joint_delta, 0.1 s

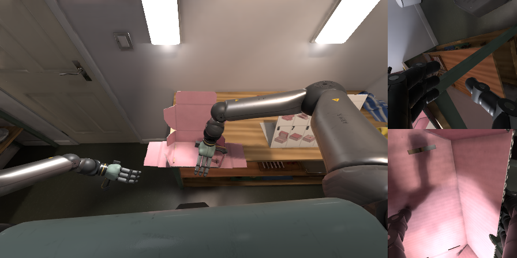R joints 84 30 -109 110 -61 1 -1, 384 -62 857, -20 20 -96, -95 18 24, 124, tips 0 -71 145, 23 71 147, 0 71 146, -23 71 146. L joints 50 69 -101 84 -31 45 -15, 359 302 771, -6 -82 -57, 49 47 -73, 37, tips 0 28 145, 23 -26 147, 0 -26 147, -23 -26 147. Torso joints 785. Base. Head -4 54. Camera 124 -3 1503, 59 -4 -81, -7 -100 0

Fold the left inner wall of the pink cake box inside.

R493497498479502523485502t500498500i500500500m500500500r500500500 L432486535481558532585501t500500500i500500500m500500500r500501500 T499 B500500500
